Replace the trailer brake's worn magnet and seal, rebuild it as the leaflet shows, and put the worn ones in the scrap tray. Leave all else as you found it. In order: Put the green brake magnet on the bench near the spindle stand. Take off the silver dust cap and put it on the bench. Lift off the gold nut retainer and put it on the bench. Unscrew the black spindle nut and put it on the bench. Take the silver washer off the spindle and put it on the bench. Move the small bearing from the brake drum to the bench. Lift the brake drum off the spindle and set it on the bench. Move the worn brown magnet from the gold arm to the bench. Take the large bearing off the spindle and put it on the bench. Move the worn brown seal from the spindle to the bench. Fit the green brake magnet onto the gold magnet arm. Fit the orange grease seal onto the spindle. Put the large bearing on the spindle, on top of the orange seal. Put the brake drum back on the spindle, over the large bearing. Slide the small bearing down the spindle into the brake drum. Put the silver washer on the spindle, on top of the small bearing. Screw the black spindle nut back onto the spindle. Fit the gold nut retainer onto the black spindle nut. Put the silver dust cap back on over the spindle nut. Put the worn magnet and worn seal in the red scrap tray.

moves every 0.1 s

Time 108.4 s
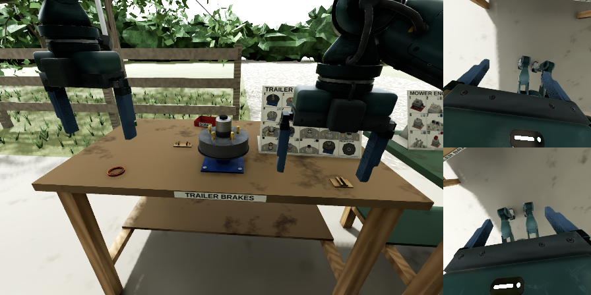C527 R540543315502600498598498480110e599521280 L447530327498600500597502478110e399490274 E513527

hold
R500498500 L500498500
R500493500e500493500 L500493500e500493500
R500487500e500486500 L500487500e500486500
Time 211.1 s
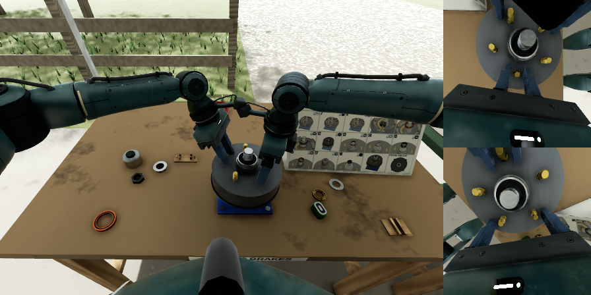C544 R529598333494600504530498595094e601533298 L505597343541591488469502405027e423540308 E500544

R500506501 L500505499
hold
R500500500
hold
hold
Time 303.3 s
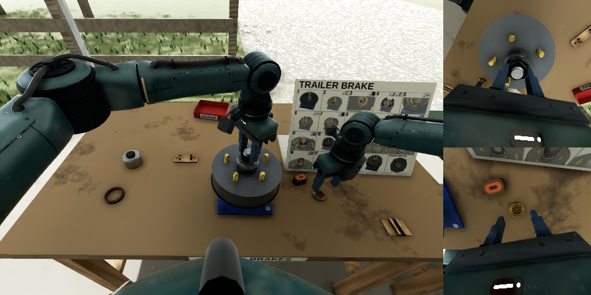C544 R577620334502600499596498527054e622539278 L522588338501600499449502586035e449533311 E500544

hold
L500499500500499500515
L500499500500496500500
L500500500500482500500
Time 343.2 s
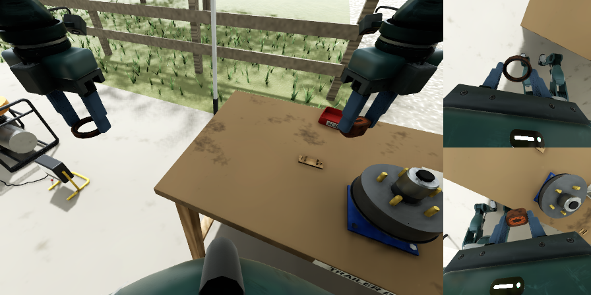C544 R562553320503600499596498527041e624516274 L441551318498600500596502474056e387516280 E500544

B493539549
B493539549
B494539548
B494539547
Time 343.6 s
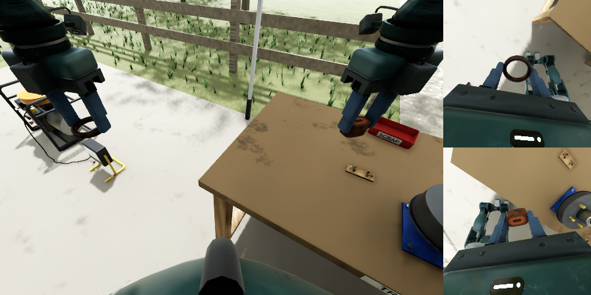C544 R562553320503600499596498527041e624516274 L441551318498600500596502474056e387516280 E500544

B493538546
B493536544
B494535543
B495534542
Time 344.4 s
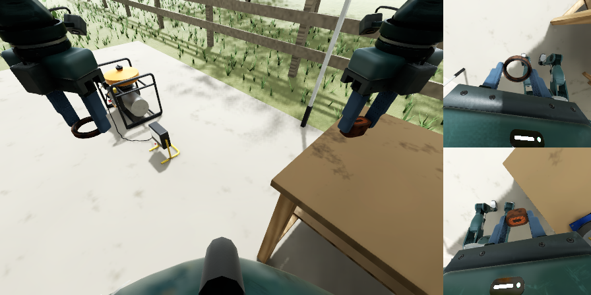C544 R562553320503600499596498527041e623516274 L441551318498600500596502474056e386516279 E500544

B496524529
B497521526
B497518522
B498516519
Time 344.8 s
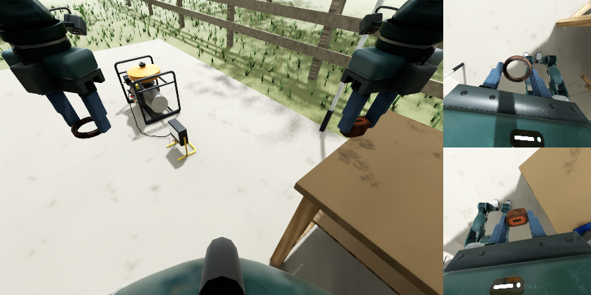C544 R562553320503600499596498527041e622516275 L441551318498600500596502473056e385516278 E500544

B498513516
B499510512
B499507508
B500504505
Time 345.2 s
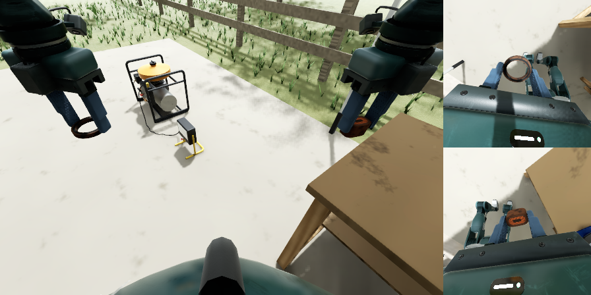C544 R562553320503600499596498527041e621516275 L441551318498600500596502473056e384516278 E500544

B500501501
B502501497
B506503494
B510506492
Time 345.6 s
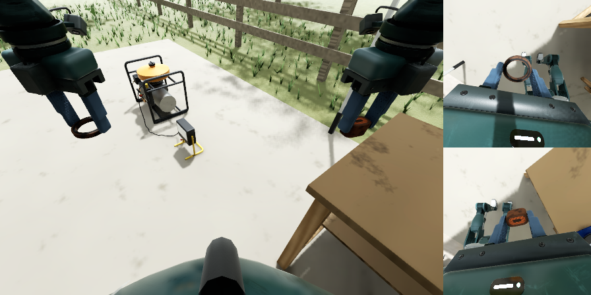C544 R562553320503600499596498527041e621516276 L441551318498600500596502474056e383516277 E500544

B513508489
B516510486
B519512483
B523513480
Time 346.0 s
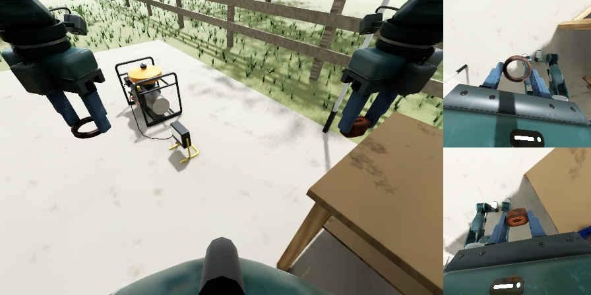C544 R562553320503600499596498527041e621516275 L441551318498600500596502474056e384516275 E500544

B526515477
B529517474
B532519472
B535520469
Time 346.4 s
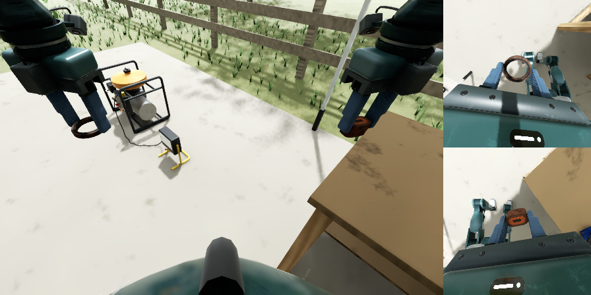C544 R562553320503600499596498527041e621516275 L441551318498600500596502474056e384516274 E500544

B537521467
B540523464
B543524462
B546526459
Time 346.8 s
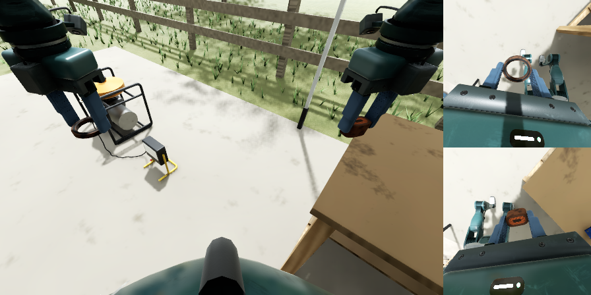C544 R562553320503600499596498527041e622516275 L441551318498600500596502474056e384516273 E500544

B549527457
B551528455
B553529454
B555530452
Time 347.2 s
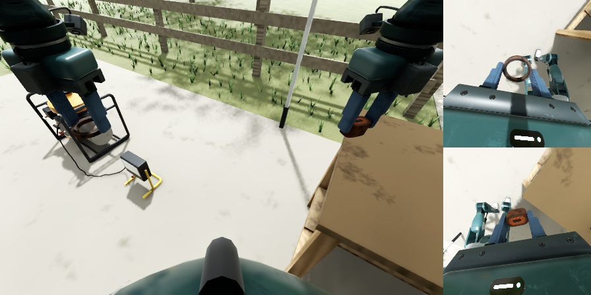C544 R562553320503600499596498527041e622516275 L441551318498600500596502473056e384516272 E500544

B557531450
B558532448
B560533447
B561534446
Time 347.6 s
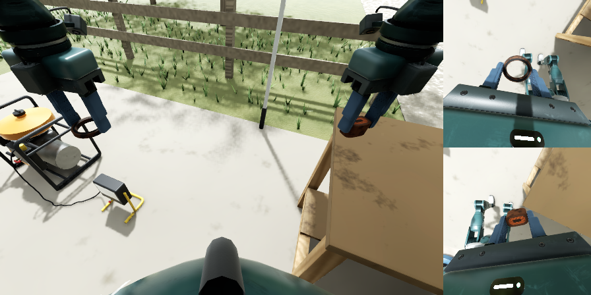C544 R562553320503600499596498527041e622516275 L441551318498600500596502474056e384516272 E500544

B563535445
B564535444
B565535443
B566535442
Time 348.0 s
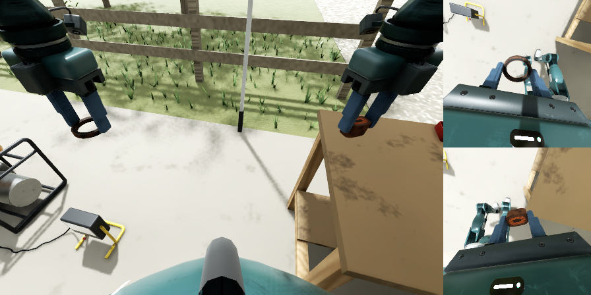C544 R562553320503600499596498527041e621516276 L441551318498600500596502474056e384516277 E500544

B566536442
B567536442
B567537442
B567536441
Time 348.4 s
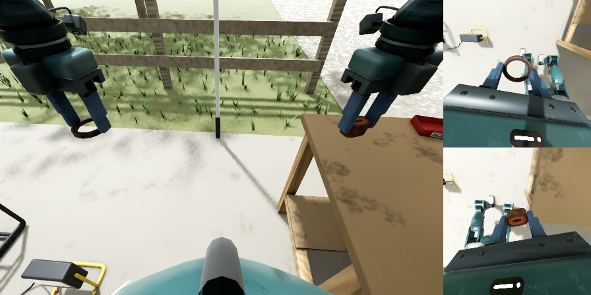C544 R562553320503600499596498527041e622516275 L441551318498600500596502474056e385516271 E500544

B567536441
B567536441
B566536442
B565536443
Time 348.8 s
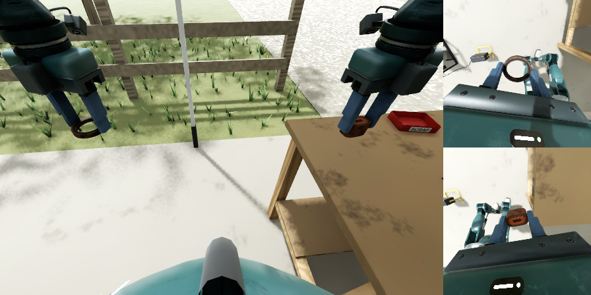C544 R562553320503600499596498527041e622516275 L441551318498600500596502473056e385516271 E500544

B564535444
B564534444
B563534445
B561534446
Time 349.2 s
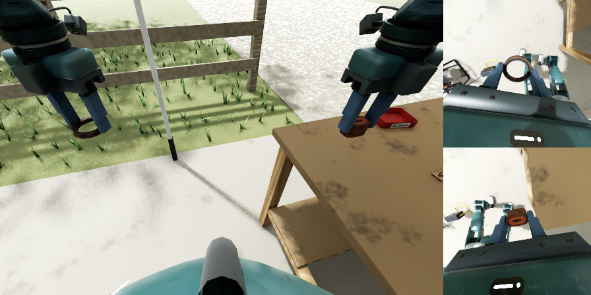C544 R562553320503600499596498527041e621516275 L441551318498600500596502473056e383516277 E500544

B559533448
B558532449
B556531451
B554530452
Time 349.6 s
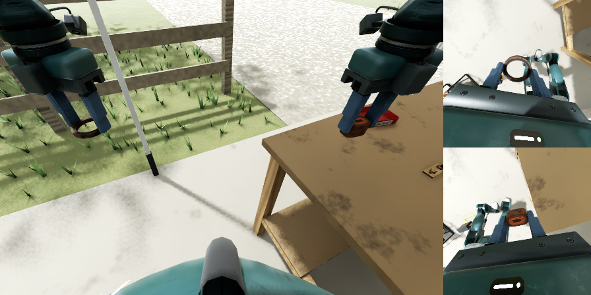C544 R562553320503600499596498527041e622516275 L441551318498600500596502473056e384516272 E500544

B552529454
B550527456
B547526458
B545525461
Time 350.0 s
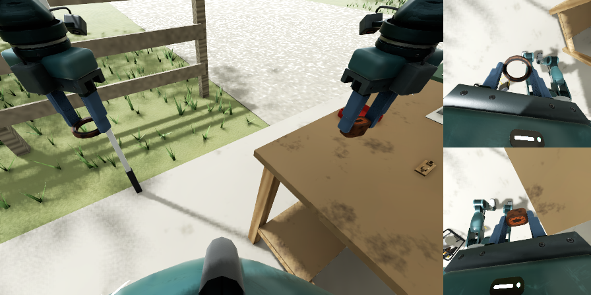C544 R562553320503600499596498527041e622516275 L441551318498600500596502473056e384516273 E500544

B542524463
B539523465
B536521467
B534519470
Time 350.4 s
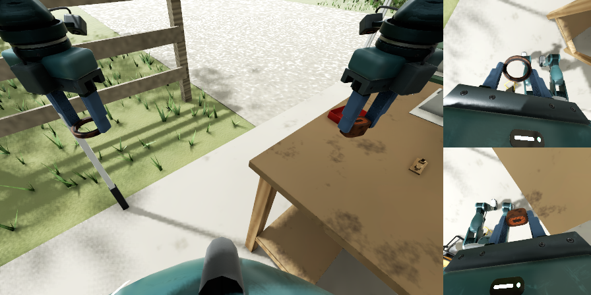C544 R562553320503600499596498527041e621516275 L441551318498600500596502473056e384516274 E500544

B531518473
B528516476
B524514478
B521513481
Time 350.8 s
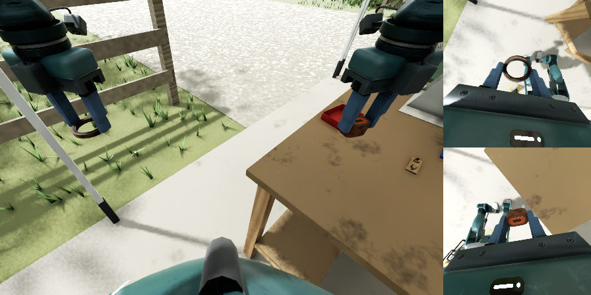C544 R562553320503600499596498527041e621516275 L441551318498600500596502473056e384516275 E500544

B518511484
B515509487
B511507490
B508505493
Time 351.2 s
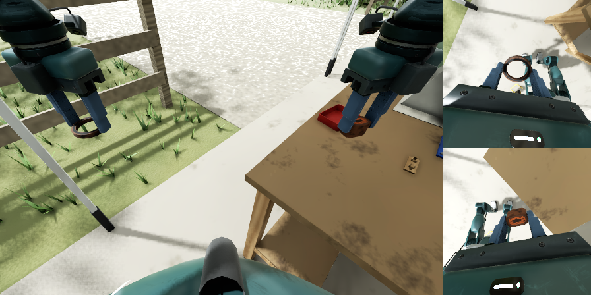C544 R562553320503600499596498527041e621516275 L441551318498600500596502473056e384516277 E500544

B505503496
hold
B500500499
B500501498
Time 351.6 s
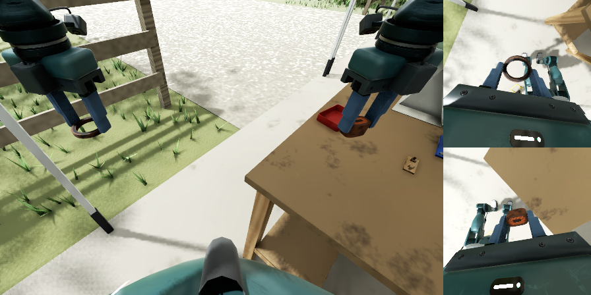C544 R562553320503600499596498527041e621516276 L441551318498600500596502473056e383516277 E500544

B502503496
B503505495
B503506494
B504507492
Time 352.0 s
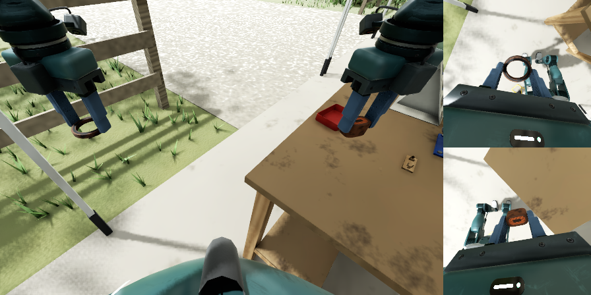C544 R562553320503600499596498527041e621516276 L441551318498600500596502474056e384516277 E500544

B505508491
B505509490
B506511488
B507512487
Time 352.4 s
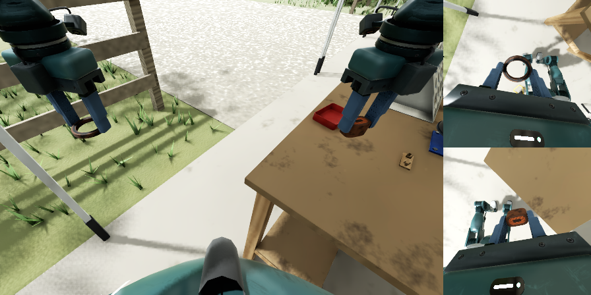C544 R562553320503600499596498527041e621516276 L441551318498600500596502474056e384516277 E500544

B507513486
B508514485
B508515483
B509516482
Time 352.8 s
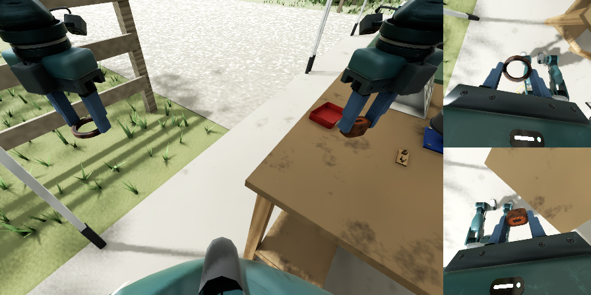C544 R562553320503600499596498527041e621516276 L441551318498600500596502474056e384516276 E500544

B510517481
B511518480
B511519478
B512520477
